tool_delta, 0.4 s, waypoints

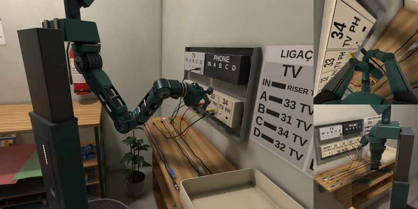R 228 271 750, 68 71 18, -69 70 -18, 16, tips 0 29 105, 9 5 151, -8 5 150. Base. Camera 493, 0 30 95, 100 -1 0

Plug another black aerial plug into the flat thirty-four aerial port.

R500497504488496496485t500500500i493497497m509497495 B500500500
